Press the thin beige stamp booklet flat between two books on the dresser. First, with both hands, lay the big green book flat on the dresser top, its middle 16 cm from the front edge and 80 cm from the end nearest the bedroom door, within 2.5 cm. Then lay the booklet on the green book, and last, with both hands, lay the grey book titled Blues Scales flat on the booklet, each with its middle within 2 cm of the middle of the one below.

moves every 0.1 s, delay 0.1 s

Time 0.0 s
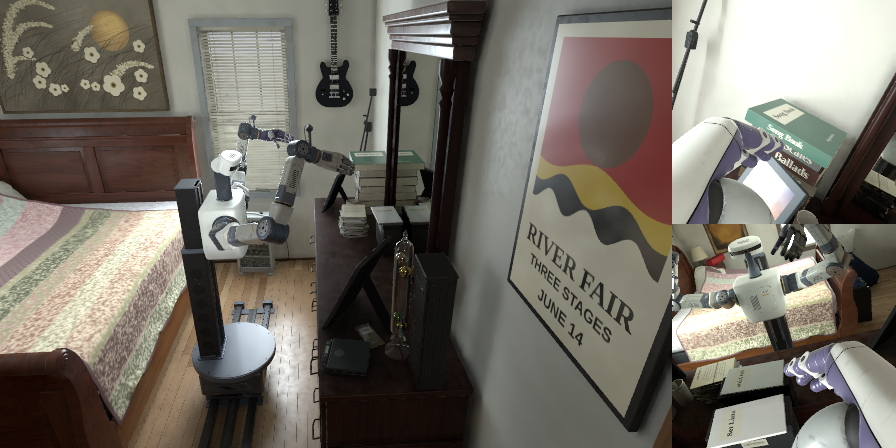C524 R502622672527562574595494470096t515488623i521606624m504606625r487607622l472604602e438666609 L432630813576547456442520421096t515512623i521394624m504394625r487393622l472396602e355682854

hold
Lt507496501i500497499m500499500
Lt537474501i501491496m500491499r500496499
Lt558443487i503475486m500478495r499487495l497496497
Lt551418467i505469479m500461482r497472485l494491493
Lt512411453i505470475m500464479r496469480l490484486
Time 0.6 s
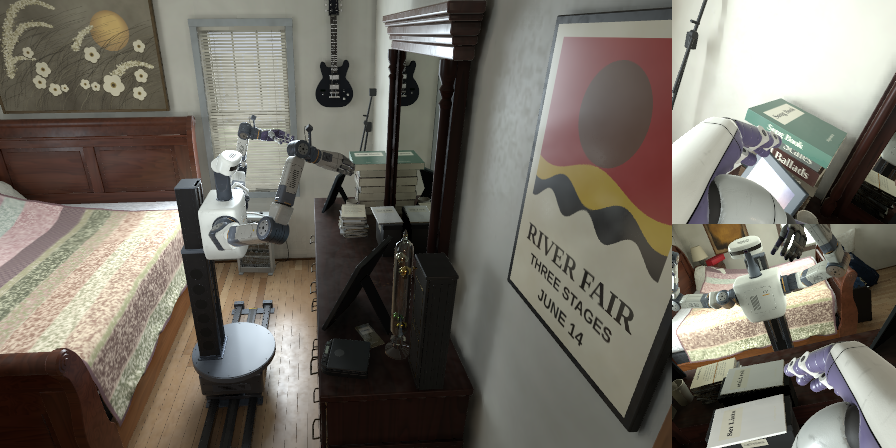C524 R502622672527562574595494470096t515488623i521606624m504606625r487607622l472604602e438666609 L432630813576547456442520421083t563477620i523379617m504378623r487385619l471395602e355682854

Lt487436462m501480487r496478484l491484485
Lt480466480i501494493m501491492r498489489l493487486
Lt485488493i500497496m500496496r499495495l497494493
Lt492495498l498496495
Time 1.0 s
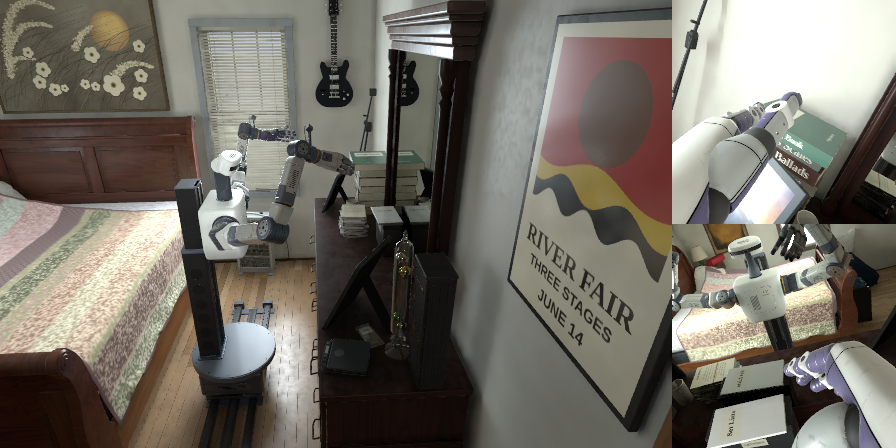C524 R502622672527562574595494470096t515488623i521606624m504606625r487607622l472604602e438666609 L432630813576547456442520421030t562400576i526359600m505349605r483357600l461380589e355682854

Rt507504501i500503499m500501500 Ll499498497
Rt537526501i501509496m500509499r500504499 Lt498499500r500500499
Rt558557487i503525486m500522495r499513495l497504497 Lr500499498l499498497
Rt551582467i505531479m500539482r497528485l494509493
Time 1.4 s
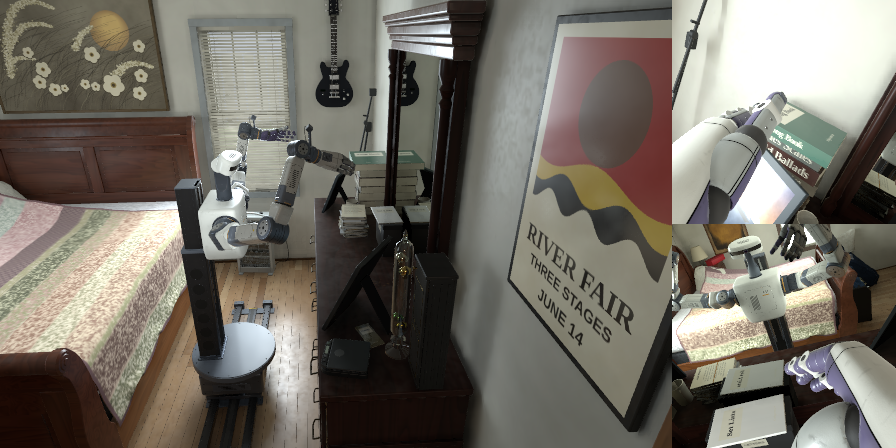C524 R502622672527562574595494470096t537500625i522610622m504611625r487609621l472604602e438666609 L432630813576547456442520421028t556396575i526359601m504347602r483356598l461379588e355682854

Rt512589453i505530475m500536479r495531480l490516486 Lr500499498
Rt487563462m501520487l491516485
Rt480534480i501506493m501509491r498511489l493513486
Rt486513492i500503496m500504496r499505495l497506493
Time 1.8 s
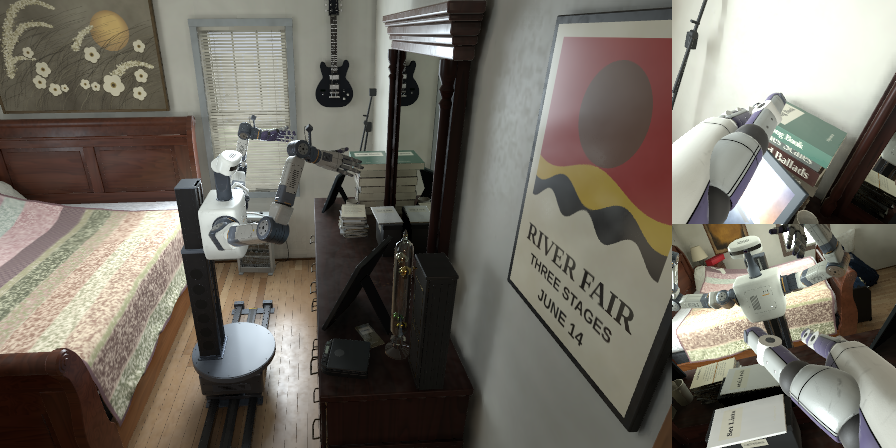C524 R502622672527562574595494470032t563599577i526641600m504650605r483642601l462620590e438666609 L432630813576547456442520421028t555396575i526359601m504347602r483358601l460379587e355682854

Rt492505498r500503497l498504495
Rl499502497 B500503500
B500509500
Rl499502497 B500518500
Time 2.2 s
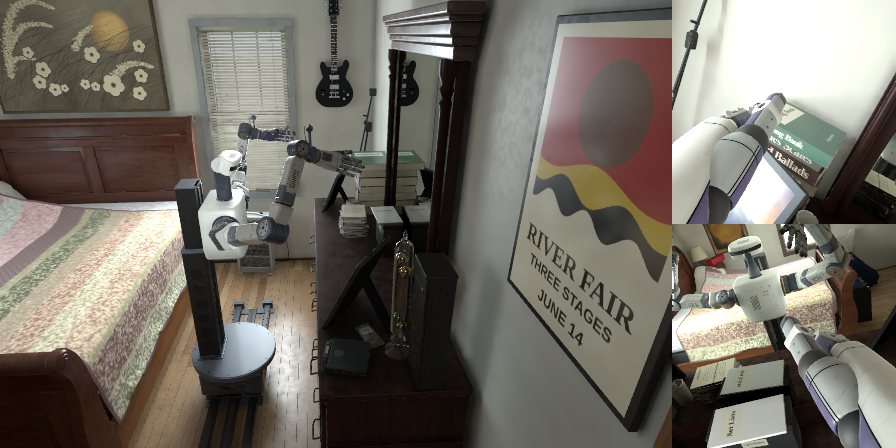C524 R502623672527561574595494470028t556604575i526641601m504654602r482645598l460621587e438666611 L432630813576548456442520421028t555396575i526359601m504347602r483358601l460379587e355682856

B501528500
B501537500
B500545500
B501552501
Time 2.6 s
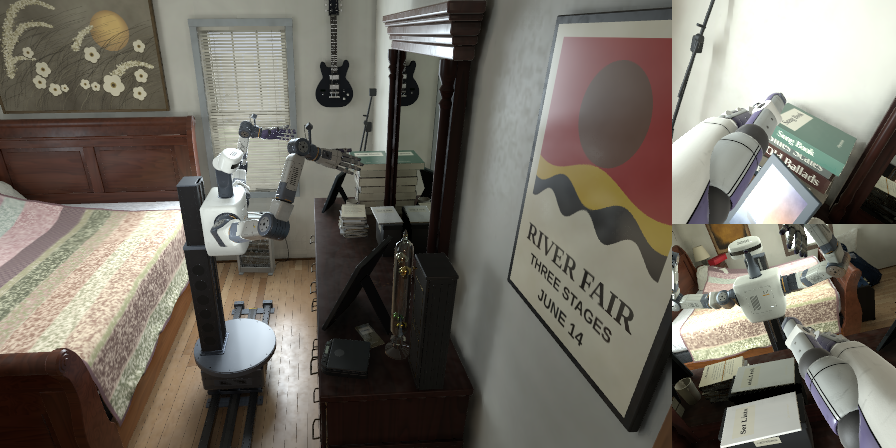C524 R501623686527561574595494470028t555604575i526641601m504654602r482645598l460621588e437666626 L431630826576548456442520421028t555396575i526359601m504347602r483358601l460379587e354682871

B502557501
B501561500
B501565500
B502567500
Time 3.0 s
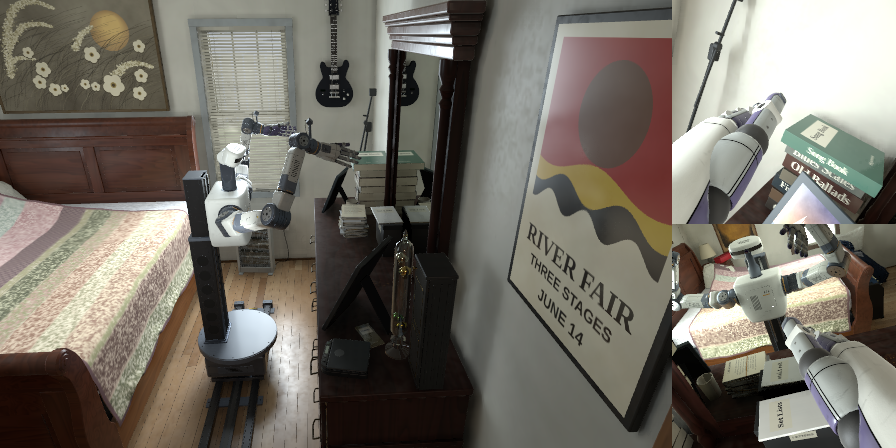C524 R500623712527561574595494470028t555604575i526641601m504654602r482645598l460621587e437666653 L430630852576548456442520421028t555396575i526359601m504347602r483358601l460379587e353682898

B501568501
B501569501
B502567500
B501563500
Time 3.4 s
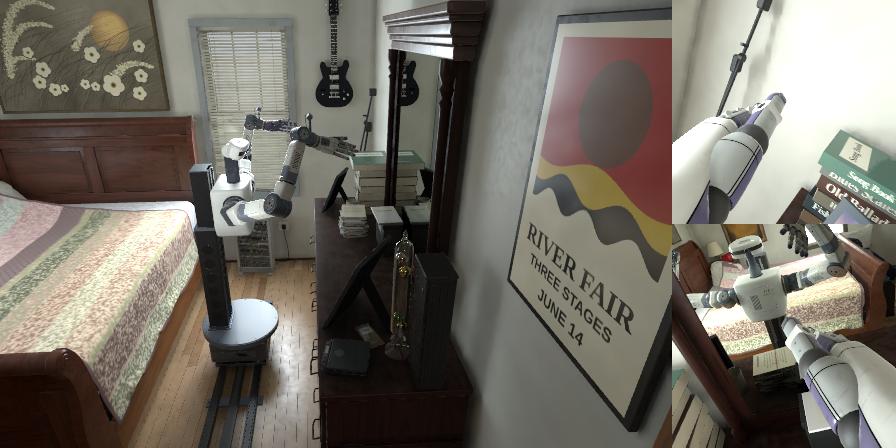C524 R499622742527561574595494470028t555604575i526641601m504654602r482645598l460621587e435666683 L428630883576547456442520421028t555396575i526359601m504347602r483358601l460379587e351682928

B501559500
Rt500500499 B502555500
B501547500
B500540501
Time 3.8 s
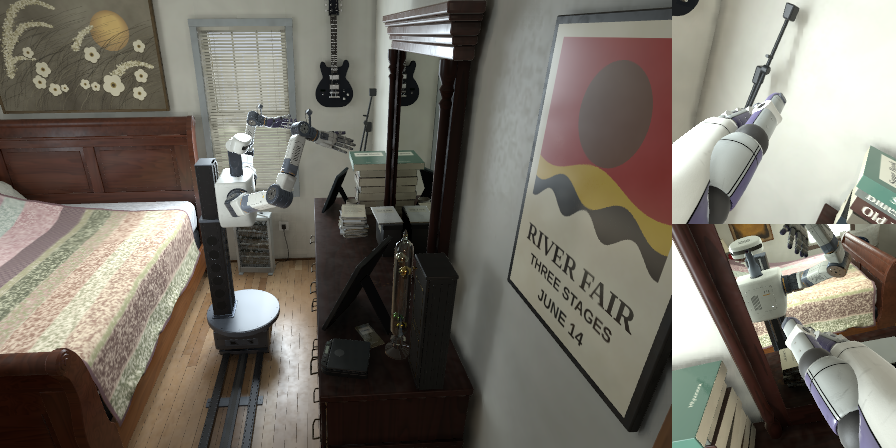C524 R498622771527562574595494470028t555604574i526641601m504654602r482645598l460621587e434666707 L427631911576547456442520421028t555396575i526359601m504347602r483358601l460379587e350682952

B501532501
B501524500
B500515500
hold
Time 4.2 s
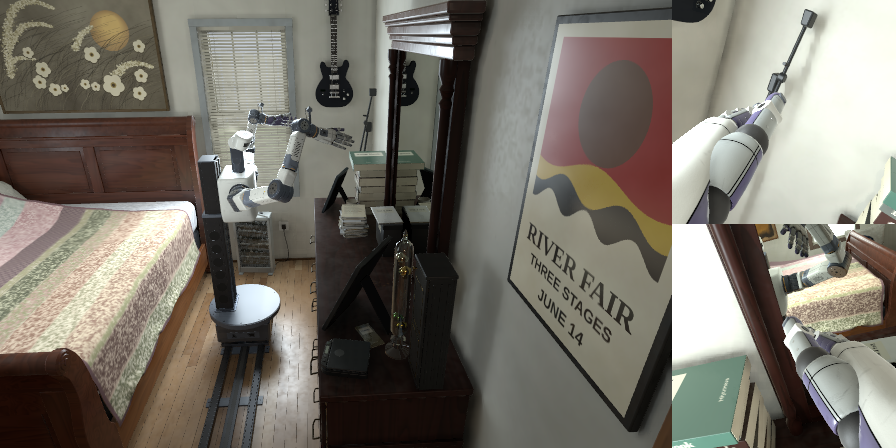C524 R497622782527562574595494470028t555604574i526641601m504654602r482645598l460621587e434666718 L426631922576547456442520421028t555396575i526359601m504347602r483358601l460379587e350682963

hold
hold
hold
hold
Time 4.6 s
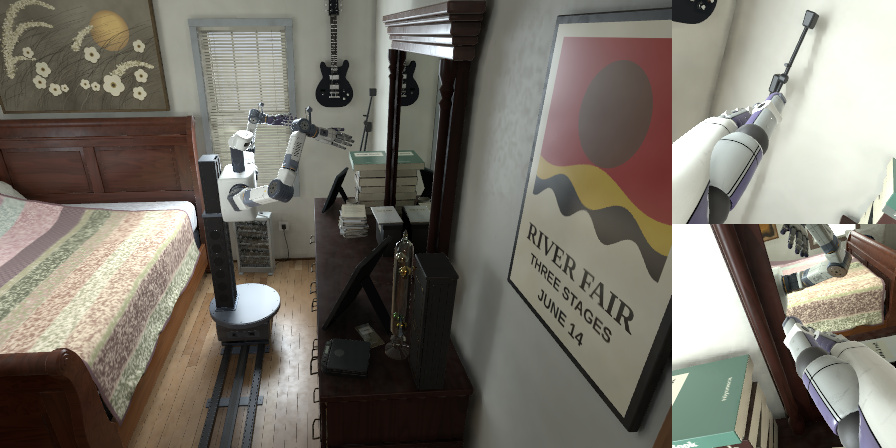C524 R497623781527561574595494470028t555604574i526641600m504654602r482645598l460621587e434666718 L426630921576548456442520421028t555396575i526359601m504347602r483358601l460379587e349682963

hold
Rl500502497
hold
hold
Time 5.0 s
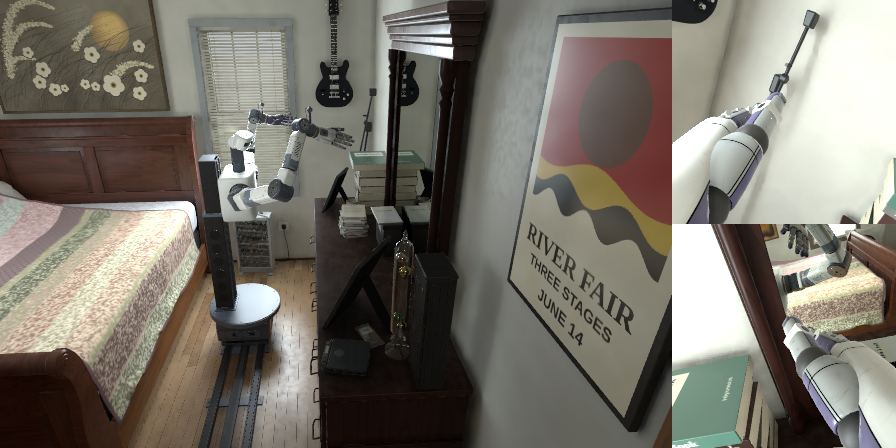C524 R497622782527562574595494470028t555604574i526641600m504654602r482645598l460621587e434666718 L426630922576547456442520421028t555396575i526359601m504347602r483358601l460379587e349682963

hold
hold
R501500501501500501500 L503503502499500501500
R502501502 L506507503498501501500
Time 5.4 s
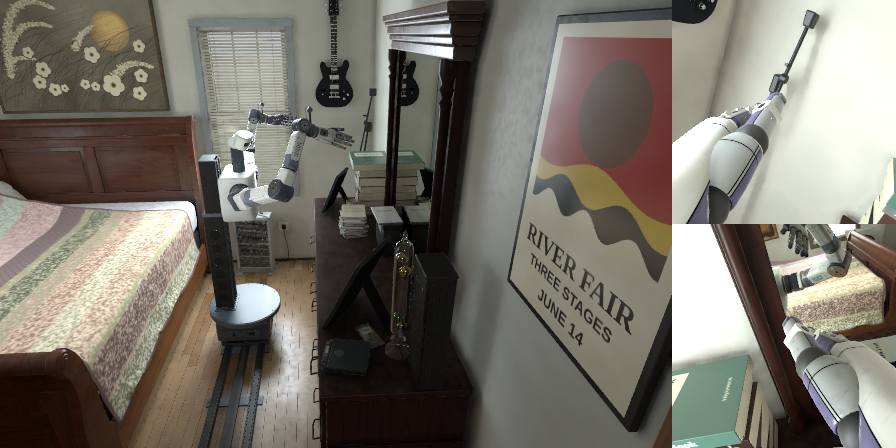C524 R497622782527561574595494470028t555604574i526641600m504654602r482645598l460621587e434666718 L426631922576547456442520421028t555396575i526359601m504347602r483358601l460379587e350682963

R503502505502501503500 L512514507497501502500
R505502508504502504500 L517520511495501503500
R506502511505503505500 L523527514493502505500
R507503512506504507500 L528533517492502506500
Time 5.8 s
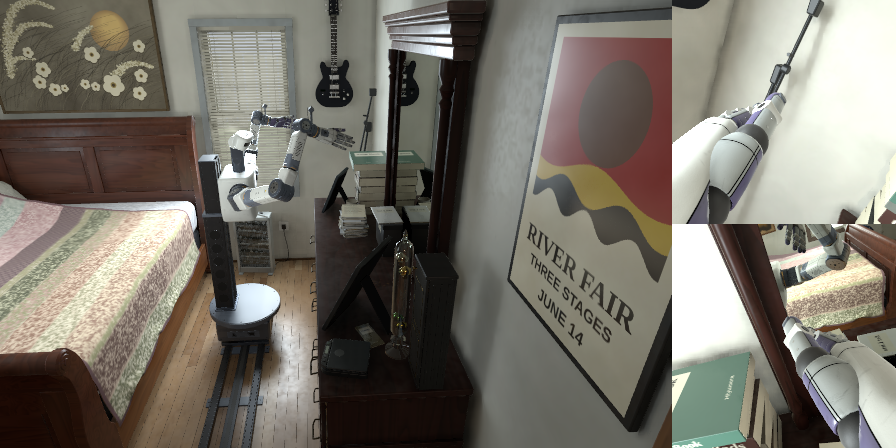C524 R498623784526559576595499468029t555604574i526641600m504654602r482645598l461621587e435666720 L431637925574547452440513421028t555396575i526359601m504347602r483358601l460379587e359691965

R508503512507504508500 L532536518491502507500
R509503513508503508500 L534536517491503507500
R508504514508503507500 L534530512491503507500
R508504513507504507500 L534522505491502507500
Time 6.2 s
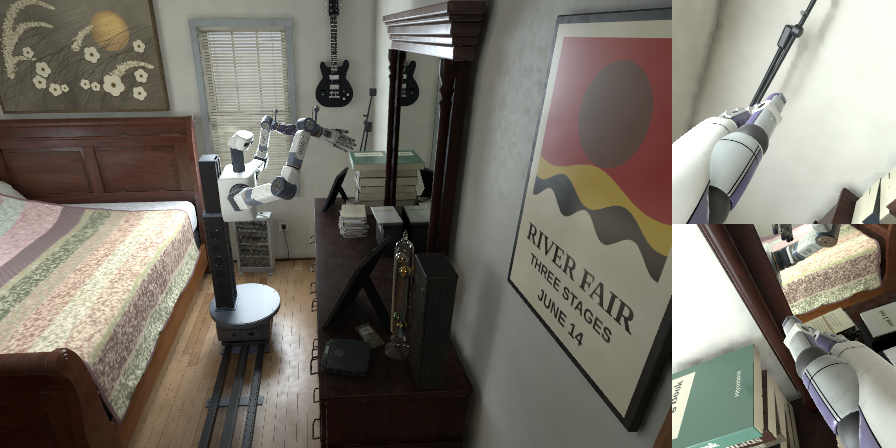C524 R502624789523554581592513464029t555604574i526641600m504654602r482645598l460621587e438665724 L445652932567547442436497423028t555396575i526359601m504347602r483358601l460379587e373705965

R506503511506504507500 L530511498492502506500
R505502509506503506500 L525503493493502505500e466463503
R505502509505502505500 L522499491493502505500e445439500
R505502509505502505500 L522495488493501505500
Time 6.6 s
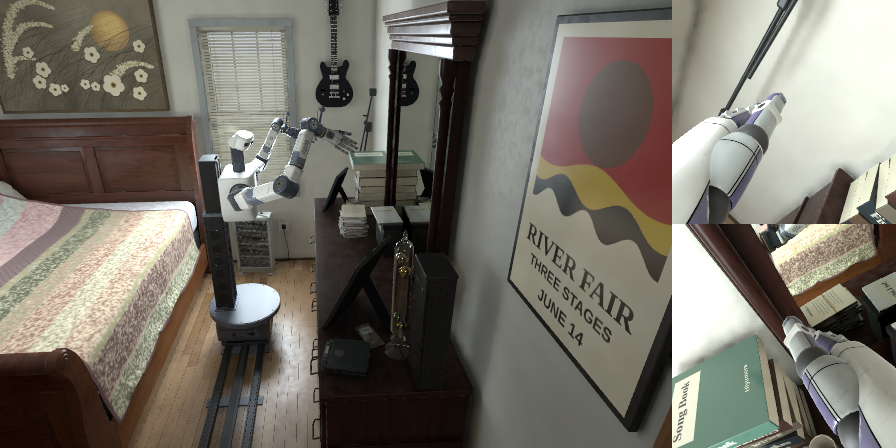C524 R505625794523549584589525462029t555604574i526641600m504654602r482645598l460621587e440664728 L457656930560546435434482427028t555396575i526359601m504347602r483358601l460379587e360691965

R505502509505503506500 L524490485493501504500e465419481
R506503510506503506500 L528487481492501505500e491430479
R508504512507503507500 L533485477491502506500e512441479
R510504514507504508500 L538482472490502506500
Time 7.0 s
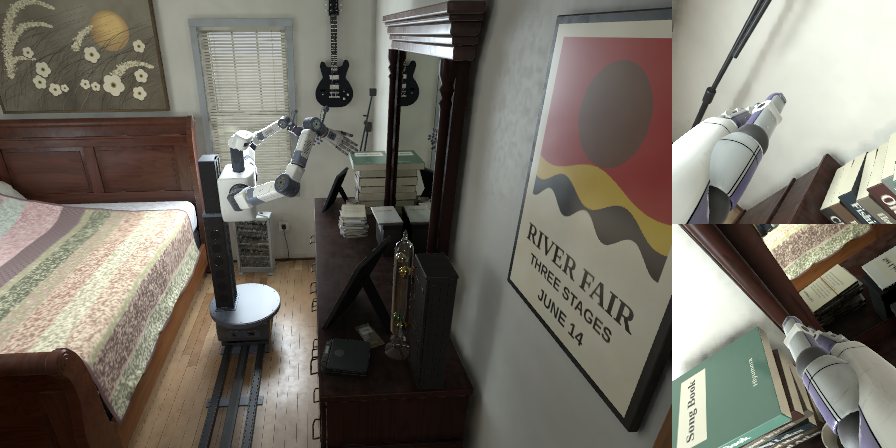C524 R507626798522543587585536461029t555604574i526641600m504654602r482645598l460622587e442664732 L467653924555543429435469431028t555396575i526359601m504347602r483358601l460379587e354661957

R509503515508504508500 L540480469489503506500
R508503515508504508500 L540480468489503507500
R509504515508504509500 L540480468489503507500
R509504515508504509500 L541480467489503507500
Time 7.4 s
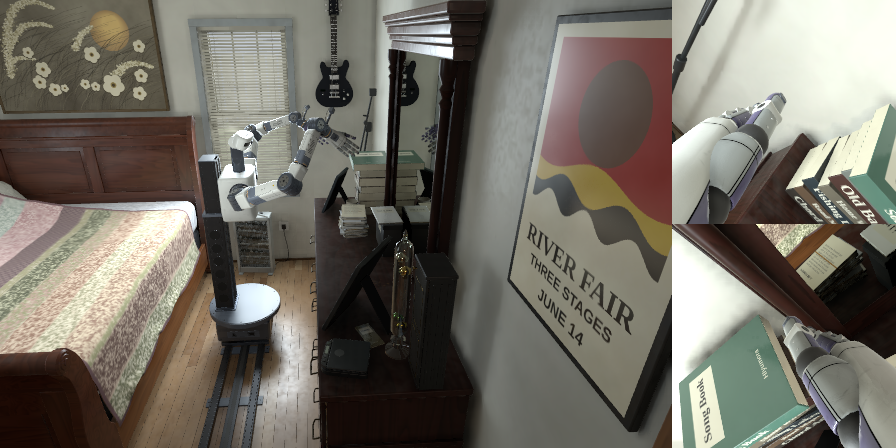C524 R510627805522536591577550461029t555604574i526641600m504654602r482645598l460622587e444664737 L483645911548537420436453440028t555396575i526359601m504347602r483358601l460379587e370644947

R509505515508504509500 L541482468489503507500e552488480
R509504516508504508500 L541482468489503507500e557499482
R509504515508504508500 L540483470489503507500e558504481
R508504514508504508500 L537483472490503507500e555506478
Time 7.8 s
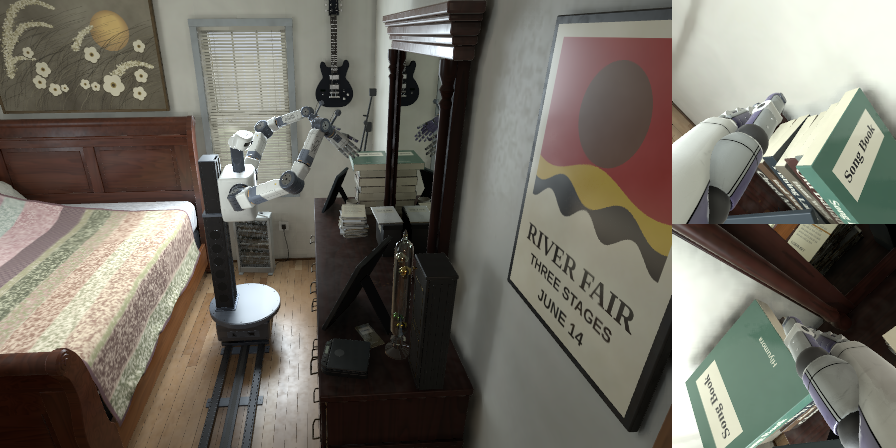C524 R514628811524528593568564464029t555604574i526641600m504654602r482645598l460622587e446664742 L500637897540529413440437451028t555396575i526359601m504347602r483358601l460379587e393641939

R506503511507504507500 L531485475491502506500e548508478
R505502510506503506500 L526488479492502505500e540508477
R503501507504502504500 L518492486494501503500e528506483
R502500505502501502500 L511495492e517505489
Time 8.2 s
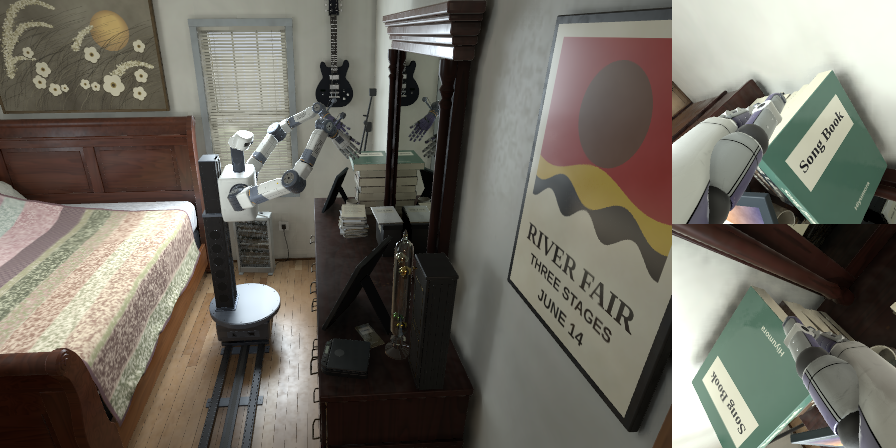C524 R517629816526521594559574467029t555604574i526641600m504654602r482645598l460622587e447664746 L512631888535522409444427461028t555396575i526359601m504347602r483358601l460379587e410644929

R500500503 L505497497498500500500e508503495
hold
hold
hold
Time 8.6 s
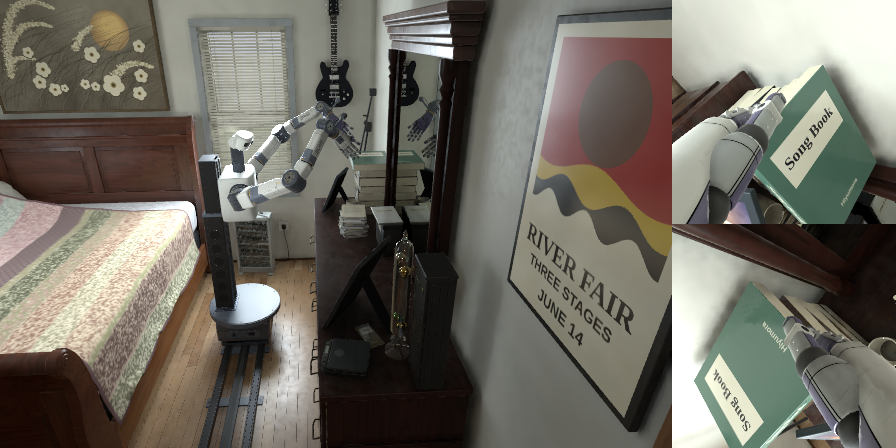C524 R517629817526521594558574467029t555604574i526641600m504654602r482645598l460622587e448664746 L514630886534520408445425463028t555396575i526359601m504347602r483358601l460379587e413645928

L500500500
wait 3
Re501500498 Le499497502
R500501500
Re502499496 Le498496505
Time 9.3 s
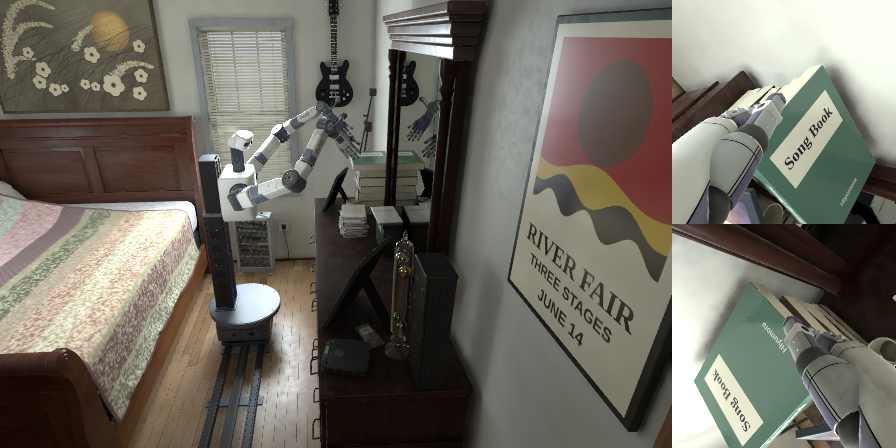C524 R517630817526521594558574467029t555604574i526641600m504654602r482645598l460622586e448664746 L514630886534520408445425463028t555396575i526359601m504347602r483358601l460379587e412644929

Re502499495 L500501500e498495506
Re502498494 Le498493507
Re502498494 Le498494507
Re502497494 Le498493507
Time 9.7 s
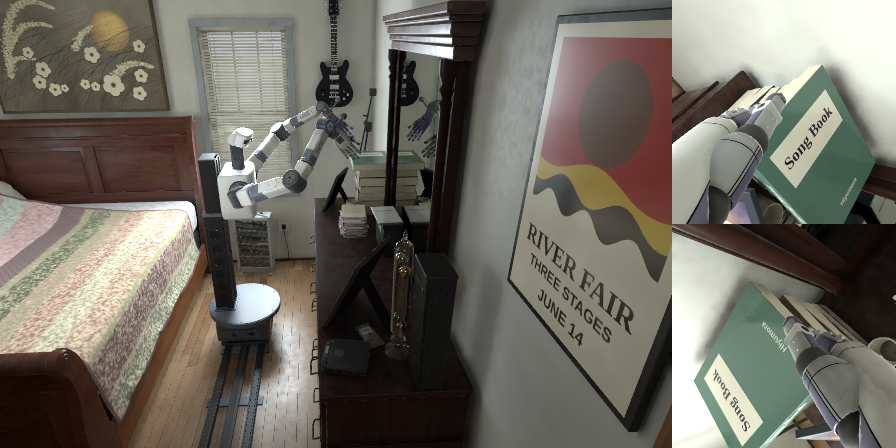C524 R517630817526521594558574467029t555604574i526641600m504654602r482645598l460623586e448663744 L514630886534520408445425463028t555396575i526359601m504347602r483358601l460379587e411642931

Re502497493 Le497491508
Re502497493 Le497490508
Re501496492 Le497490508
Rl500501498e501496492 Le497490509
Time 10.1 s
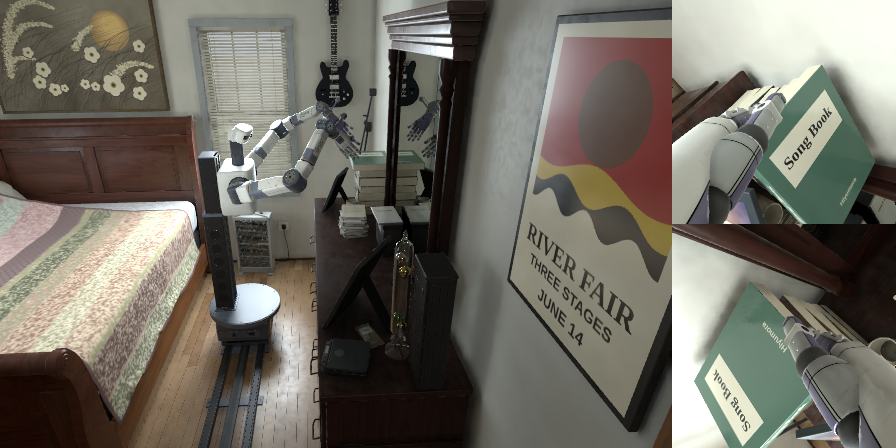C524 R517630817526521594558574467029t555604574i526641600m504654602r482645598l460623586e449662741 L514630886534520408445425463028t555396575i526359601m504347602r483358601l460379587e410638935

Re501495492 Le497489509
R501501500e501495492 Le497488509
Re500495492 Le497488509
Re500494492 Le497487508
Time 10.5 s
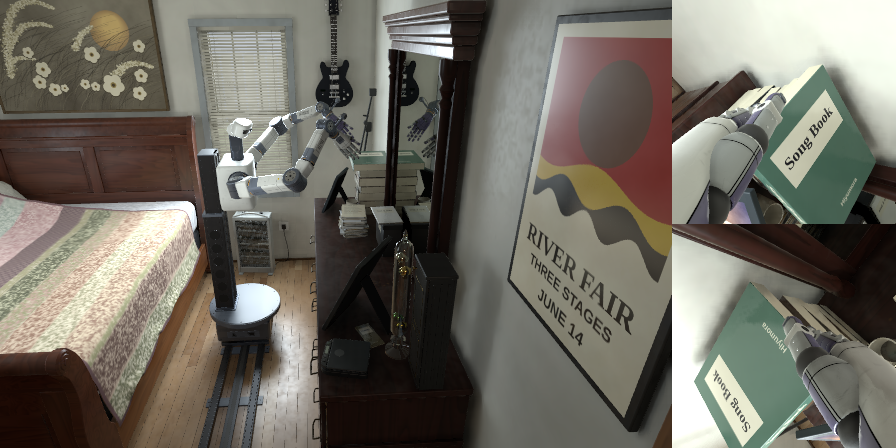C524 R518630817526521594558574467029t555604574i526641600m504654602r482645598l461622587e449659738 L514630886534520408445425463028t555396575i526359601m504347602r483358601l460379587e408633938

Re500494492 L500501500e498487507
Re499494492 Le498487507
Re499494493 Le498487507
Re499494493 Le498487507
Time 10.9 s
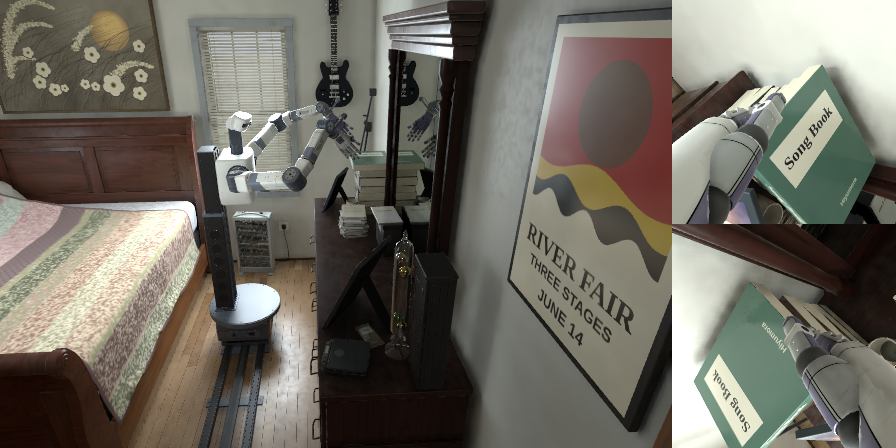C524 R518630817526521594558574467029t555604574i526642600m504654602r482645598l461622587e449657734 L515630886534520408445425463028t555396575i526359601m504347602r483358601l460379587e407628942

Re499493493 Le498487506
Re498493493 Le499487506
Ri500501499e498492493 Le499487506
Re498492493 Le499486505
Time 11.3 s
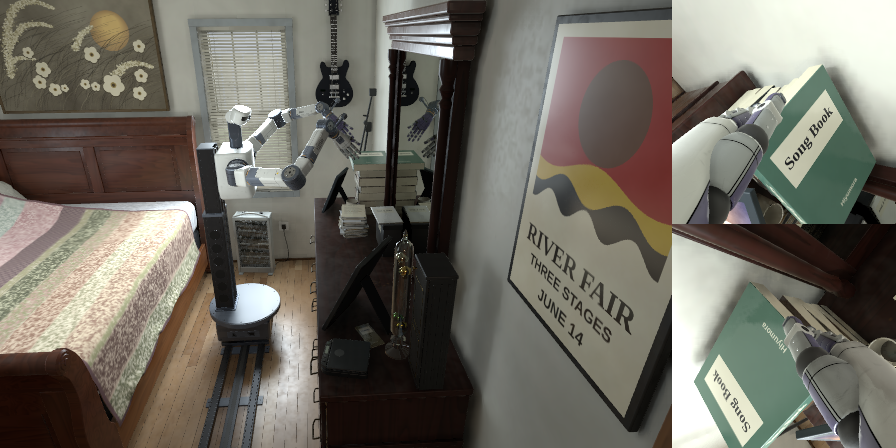C524 R518630817526521594558574467029t555604574i526642600m504654602r482645598l461622587e448654732 L514630886534520408444425463028t555396575i526359601m504347602r483358601l460379587e406622944

Re498493494 Le499487505
Ri500501498e498492494 Le499487505
Re497492494 Le499486504
Re497492494 Le499487504
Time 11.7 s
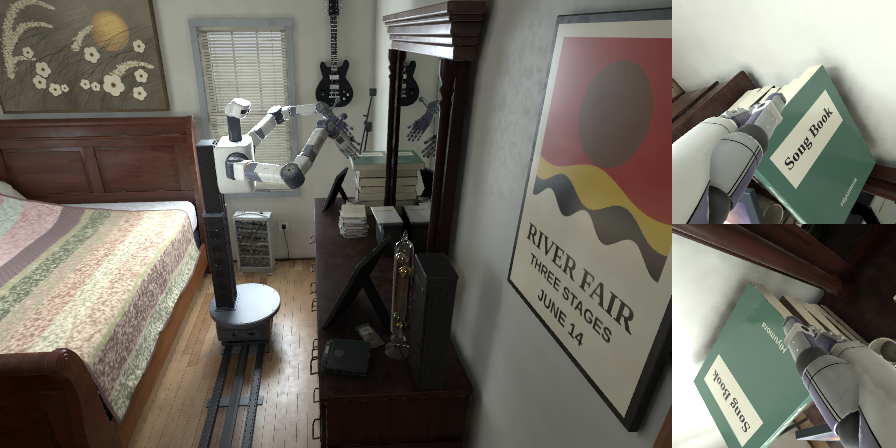C524 R518630817526521594558574467029t555604574i526641600m504654602r482645598l461622587e447650729 L514630886534520408445425463028t555396575i526359601m504347602r483358601l460379587e406617946

Ri500500499e497492495 Le500488504
Re497491495 Le500487504
Ri500501499e497491495 Le500486503
Ri501504495e497491495 Le500487503
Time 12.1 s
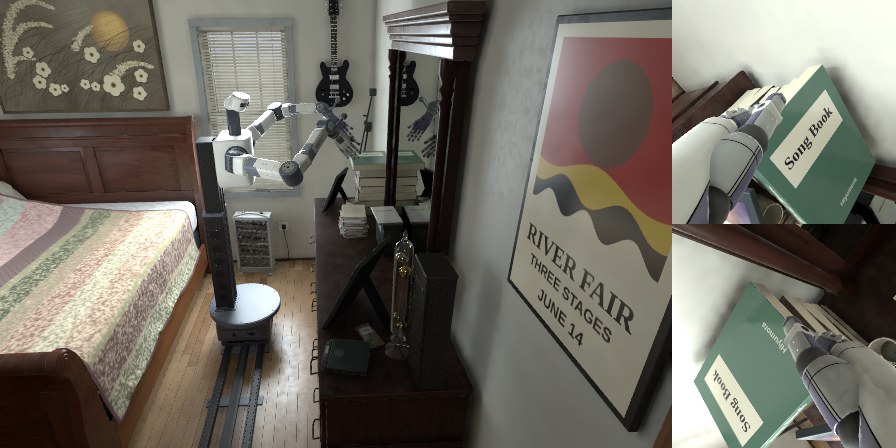C524 R518630817526521594558574467028t555604574i526639602m504654602r482645598l461622587e446647727 L514630886534520408445425463028t555396575i526359601m504347602r483358601l460379587e406611948

Re497492495 Le500487503
Re496491496 Le501487503
Re496490495 Le501486503
Re496490495 Le501485503
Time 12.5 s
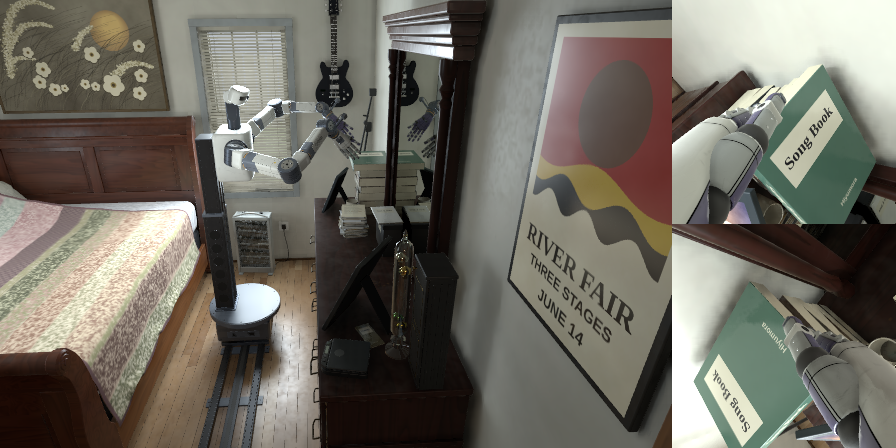C524 R518630817526521594558574467028t555604574i526640601m504654602r482645598l461622587e445643725 L515630886534520408444425463028t555396575i526359601m504347602r483358601l460379587e406606949

Re496490496 L500500500e501485502
Re496490496 Le501486502
Re496490496 Le501487502
R500500500e496491497 Le501488502
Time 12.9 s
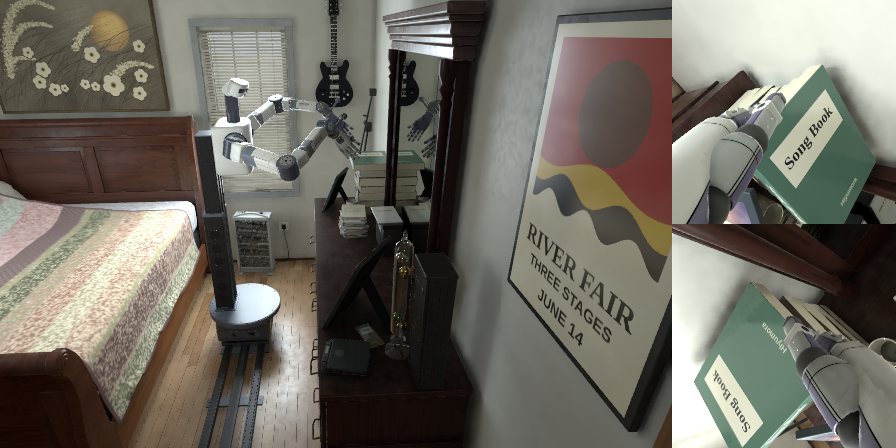C524 R518630817526521594558574468028t555604574i526640601m504654602r482645598l461622587e443639723 L515630886534520408445425463028t555396575i526359601m504347602r483358601l460379587e406600950

Re497492498 Le501490501
R500499500e497493498 Le501492501
Re498494498 Le501493501
Re498495498 L500499500e501493500
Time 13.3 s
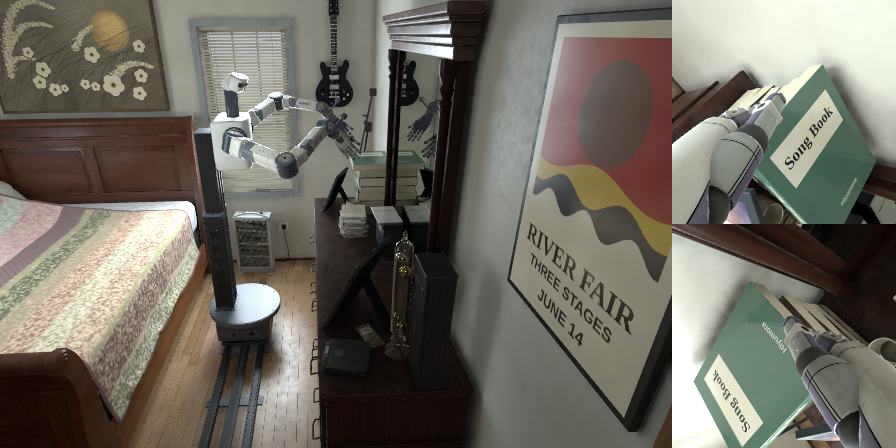C524 R518630817526521594558574467028t555604574i526640601m504654602r482645598l461622587e442636723 L514630886534520408445425463028t555396575i526359601m504347602r483358601l460379587e407596951

Re498496499 Le501493500
hold
R500499500l500501498e499496499 Le501496500
Rl499502497e499497499
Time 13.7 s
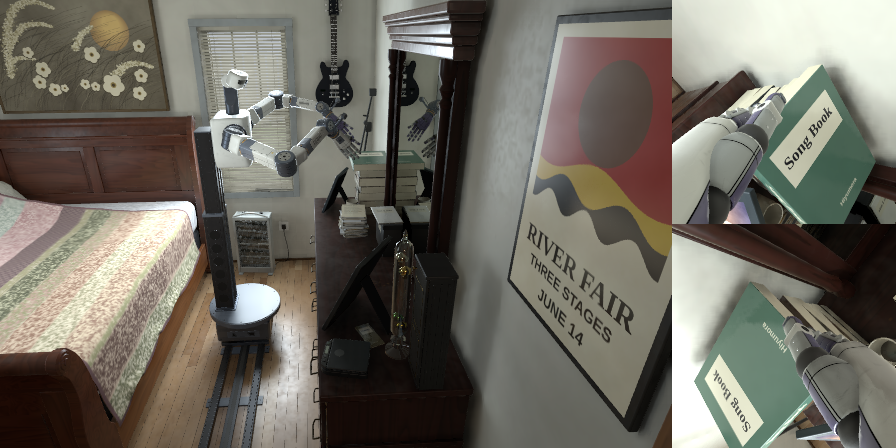C524 R518630817526521594558574467028t555604574i526640601m504654602r482645598l461622587e441634722 L514630886534520408445425463028t555396575i526359601m504347602r483358601l460379587e407594951

Rl499501498
Rl499502497
hold
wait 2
L500498502
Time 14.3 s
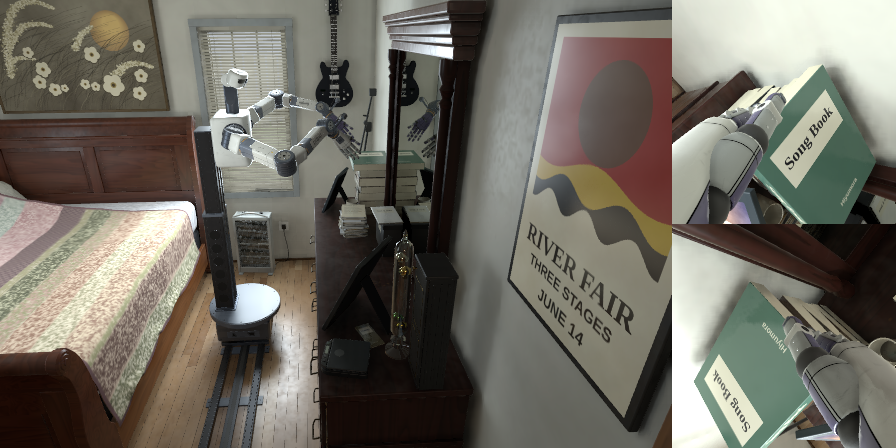C524 R518630817526521594558574467028t555604574i526640601m504654602r482645598l460621587e441634722 L514630886534520408445425463028t555396575i526359601m504347602r483358601l460379587e407594951

L499497505501499499500
L498495508
L496493511501498498500
L495491515502498497500e488494505
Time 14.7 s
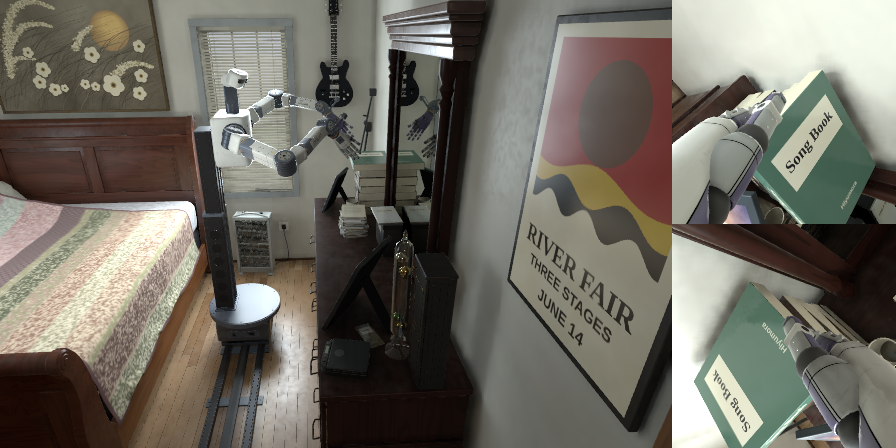C524 R518630817526521594558574467028t555604574i526640601m504654602r482645598l460621587e441634722 L514628889536520409444427461028t555396575i526359601m504347602r483358601l460379587e405593952

L494490519502497496500e485493506
L493488522502497496500e483494507
L491488524502496495500e481496508
Ri500503496 L489487525502496495500e477497509
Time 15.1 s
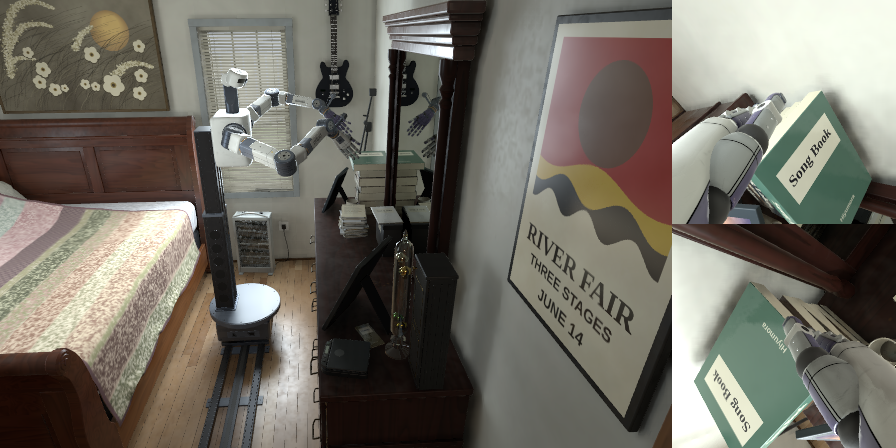C524 R518630817526521594558574467028t555604574i526640601m504654602r482645598l460621587e441634722 L511623899543521412441432456028t555396575i526359601m504347602r483358601l460379587e397591955

L487487527501496494500e475498509
L485487528501496494500e473501510
L484486528500495493500e471503510
L482487526499495493500e470506510
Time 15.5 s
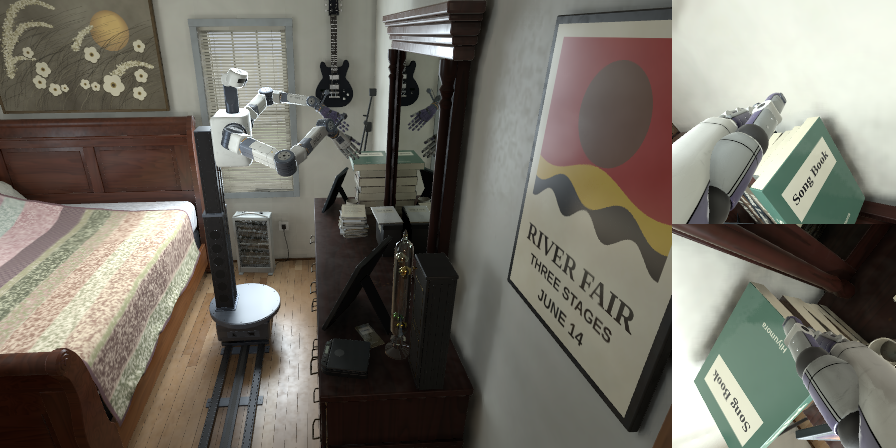C524 R518630817526521594558574467028t555604574i526641601m504654602r482645598l460622587e441634722 L505618910549518415439438452028t555396575i526359601m504347602r483358601l460379587e386591959

L481489524499496492500e470508509
L481490521498497492500e471513509
L480492518497497492500e472516508
L480493513496498492500e472522508
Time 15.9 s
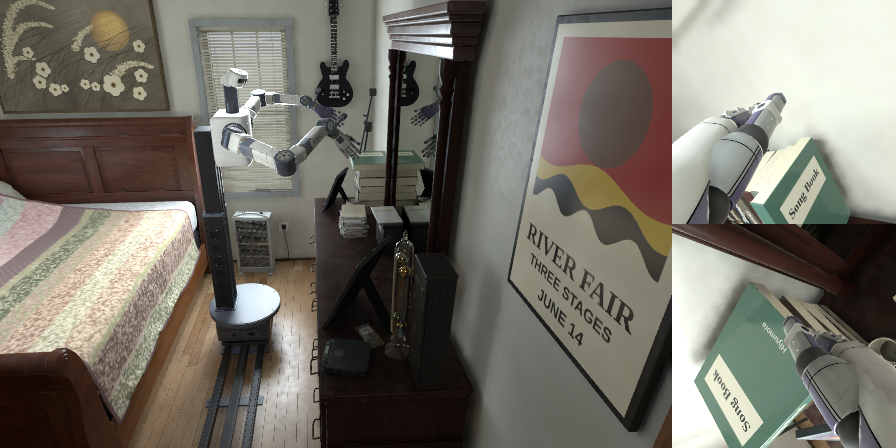C524 R518630817526521594558574467028t555604574i526641601m504654602r482645598l460622587e441634722 L498613919555509417435443450028t555396575i526359601m504347602r483358601l460379587e373596963

L481495509496499492500e475526507
L483498508496500493500e479531506
L484501508497501495500e482536505
L486506509499503498500e488539503
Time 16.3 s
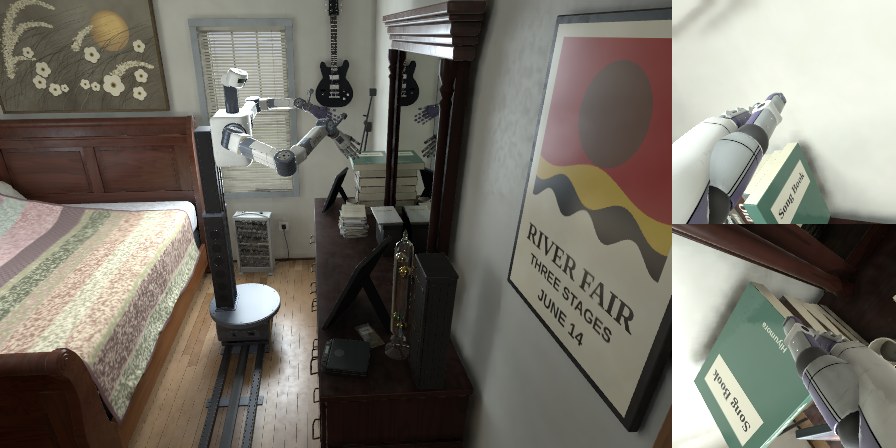C524 R518630817526521594558574467028t555604574i526641601m504654602r482645598l460622587e441633722 L490612923556499417429448452028t555396575i526359601m504347602r483358601l460379587e364608965

Re500501500 L489510509501504500500e494542501
L493514507503505501500e500542499
L499514504506506500500e509540497
L505518505507506501500e516538495
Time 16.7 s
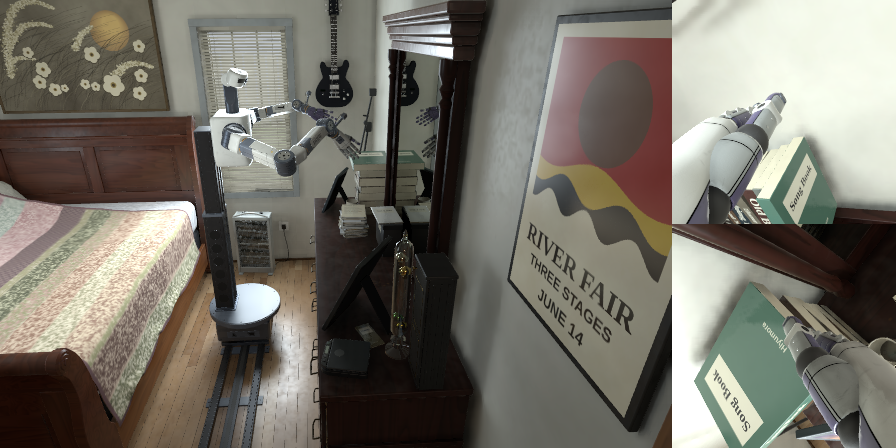C524 R517630817526521594558574467028t555604574i526641601m504654602r482645598l460622587e441634722 L487617926551503414426450455028t555396575i526359601m504347602r483358601l460379587e364625965

L512520508504504503500e520533494
L519522510500500506500e524526493
L524524511496498508500
L528524508493497510500
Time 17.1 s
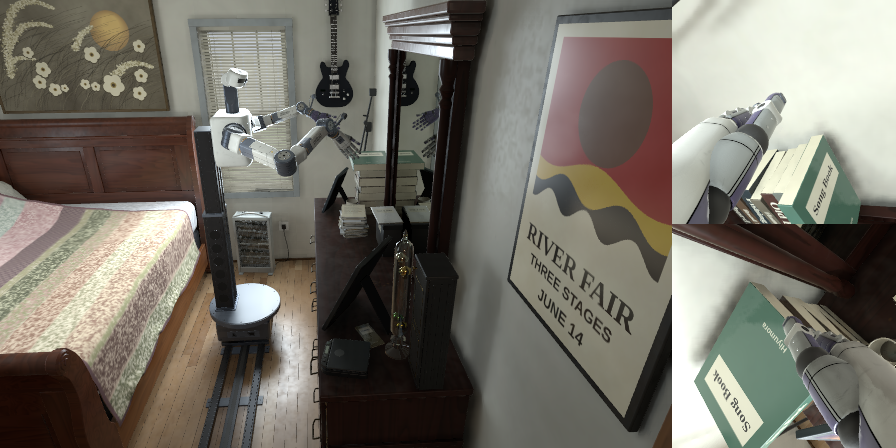C524 R518630817526521594558574467028t555604574i526641601m504654602r482645598l460622587e441634722 L495627930548507413430443457028t555396575i526359601m504347602r483358601l460379587e374637962

L530523502493497511500
L531520497494497511500e533508490
L530518492495498510500e532504490
L529515488496498510500e533501489
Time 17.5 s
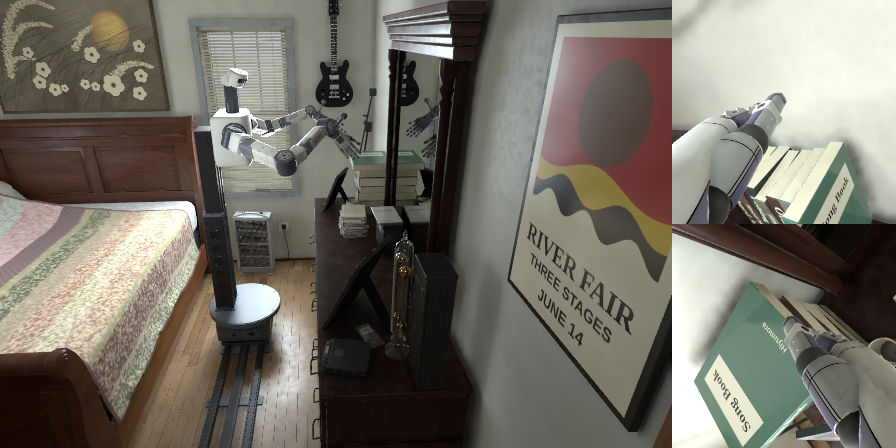C524 R518630817526521594558574467028t555604574i526641601m504654602r482645598l460622586e441634722 L507635929550507414440431460028t555396575i526359601m504347602r483358601l460379587e389642958

Rl500501498 L528511483498499509500e534499488
L527506477500501508500e534496487
Rl500502497 L526502470500503506500e534494486
Rl500502497 L524496463501504504500e532492485
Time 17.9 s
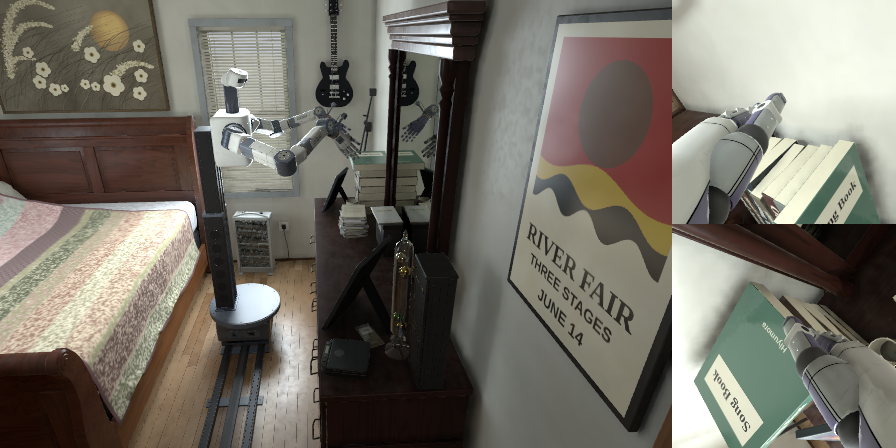C524 R518630817526521594558574467028t555604574i526641601m504654602r482645598l460621587e441634722 L518638919547511413448423462028t555396575i526359601m504347602r483358601l460379587e403641952

L521493458502505503500e532491484
L518490457503506502500e529490484
L515489459503506501500e526489485
L512488462503506500500e522489486
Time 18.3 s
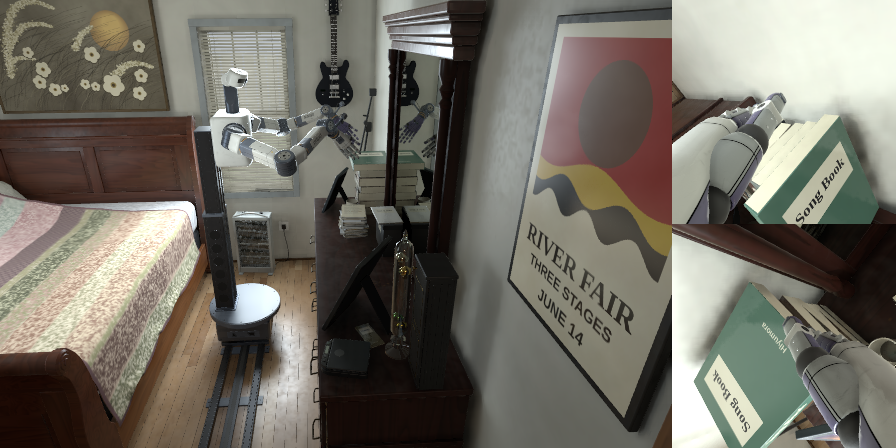C524 R518630817526521594558574467028t555604574i526641600m504654602r482645598l461621587e441634722 L525635901539516409447423464028t555396575i526359601m504347602r483358601l460379587e415637945

L510489467503505499500e519491487
L508490473503504499500e515492489
L506492478503503500500e512494490
L503494484502502500500e510494493
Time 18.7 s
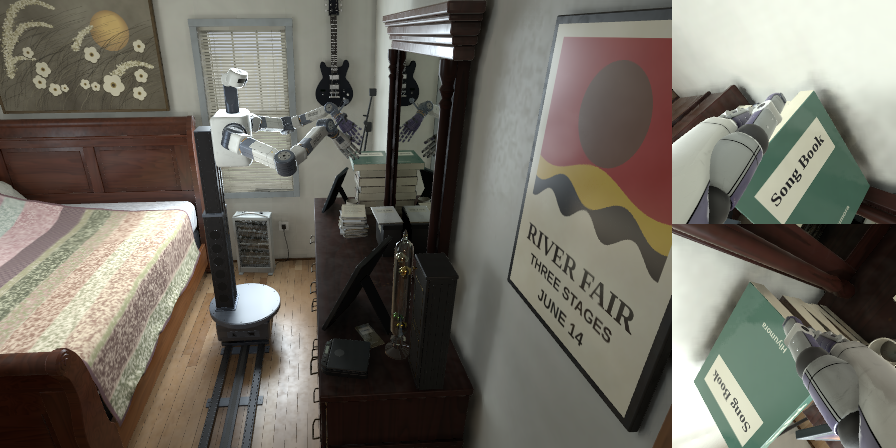C524 R518630817526521594558574467028t555604574i526641600m504654602r482645598l461621587e441634722 L529631888533520408445425464028t555396575i526359601m504347602r483358601l460379587e422633940

L502496490e505497496
L501498496e502498499
hold
hold
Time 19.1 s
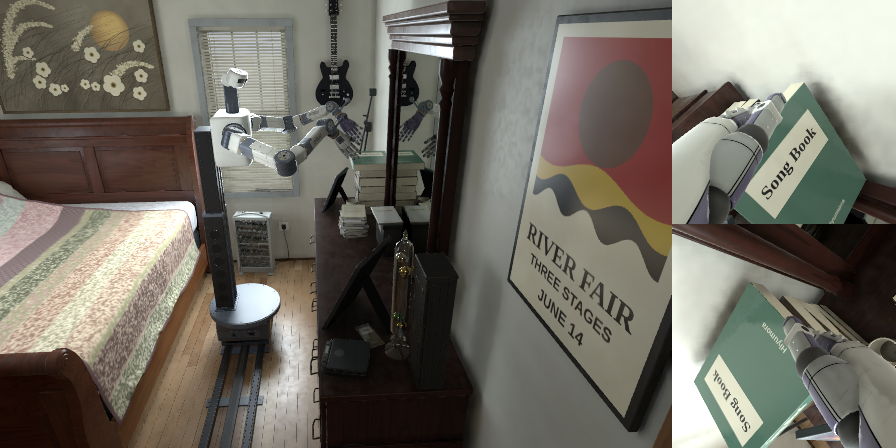C524 R518630817526521594558574467029t555604574i526641600m504654602r482645598l461621587e441634722 L529630886533520408444425464028t555396575i526359601m504347602r483358601l460379587e423632939

hold
hold
R504501500 L501501499
R510503501501500500500 L503502499
R519505502 L506505498
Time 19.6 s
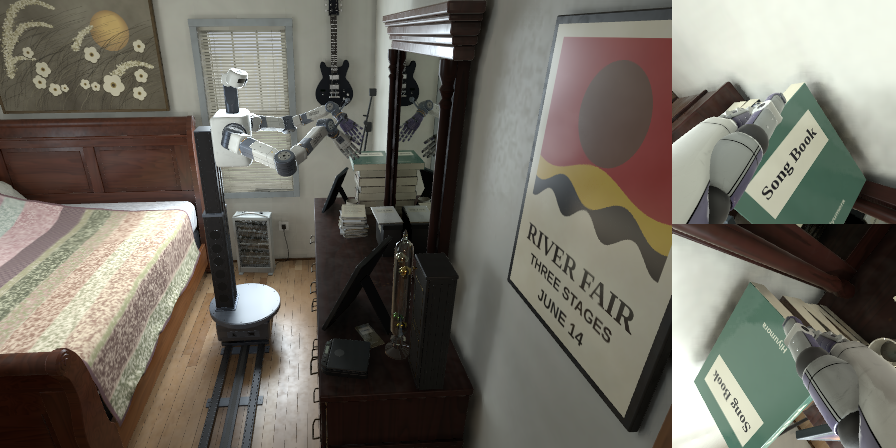C524 R519630817526521594558574468029t555604574i526641600m504654602r482645598l461621587e442634723 L529630886533520408444425464028t555396575i526359601m504347602r483358601l460379587e424632939

R528508502 L510508498
R535511503501500501500 L513511497499500500500
R538515505 L515514496
R537519506501501500500 L517518494
